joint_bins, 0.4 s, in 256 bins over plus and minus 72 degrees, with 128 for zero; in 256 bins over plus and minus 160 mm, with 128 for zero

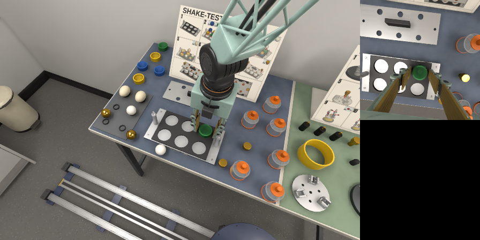R joints 43 27 129 0 24 47, 448 -388 40, 0 0 -100, -100 0 0, 64. Torso joints 59. Base. Camera 404 -31 680, 20 -47 -86, -92 -39 0

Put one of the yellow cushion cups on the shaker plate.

128 125 127 128 133 128 93 128 128 128 128
